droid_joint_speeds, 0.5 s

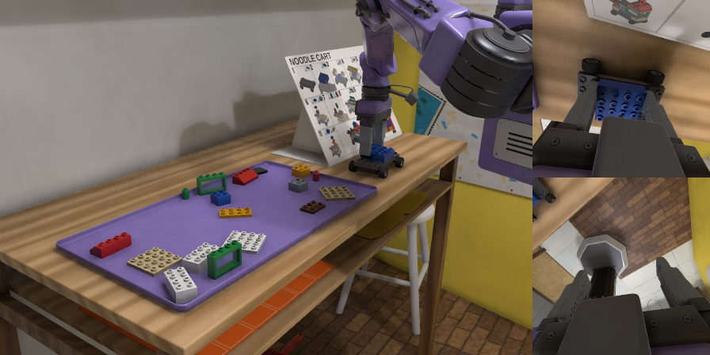R joints 161 56 43 116 -16 -112 82, 401 -257 303, 0 0 -100, 0 -100 0, 94. L joints 116 -6 37 69 -18 -68 88, 561 7 56, 0 0 -100, 42 -91 0, 62. Torso joints 705. Camera -408 861 424, 82 -47 -34, -49 -87 0

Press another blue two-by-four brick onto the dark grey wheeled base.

[-0.01, -0.01, 0.00, -0.01, 0.00, 0.00, -0.01, 0.00, -0.06, -0.02, -0.01, -0.07, 0.01, -0.02, -0.02, 0.44, 0.000]
